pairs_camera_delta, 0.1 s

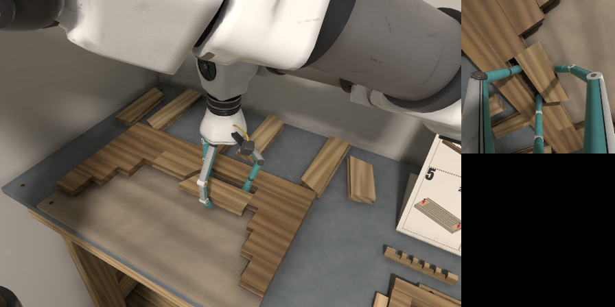R -18 74 742, -3 76 65, -100 -2 -2, 83, tips 0 -47 200, 41 24 199, -42 26 200. Base. Camera 563, 3 -76 -65

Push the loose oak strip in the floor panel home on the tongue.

position x=+0 y=+0 z=+0 grip=-3 thumb thumb_x=+0 thumb_y=+1 thumb_z=+0 index index_x=-1 index_y=+0 index_z=+0 middle middle_x=+2 middle_y=-3 middle_z=+0 | base forward=+0 left=+0 turn_left=+0.0
